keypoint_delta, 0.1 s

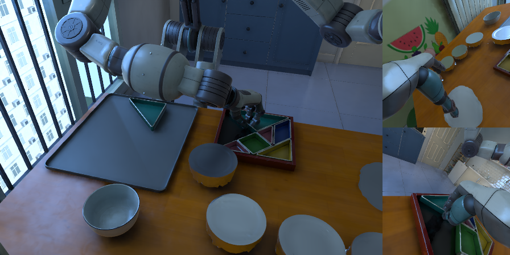R 194 563 752, 21 97 12, 81 -24 53, 0, tips 21 50 152, 29 67 154, 5 67 154. L 524 366 506, 0 100 0, 53 0 85, 119, tips 21 13 152, 30 -130 154, 6 -130 154. Camera 596, 1 62 79, 100 -2 0

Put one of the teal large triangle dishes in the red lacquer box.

R500500500500500500500500500t500501500i500500500m500500500 L500500500
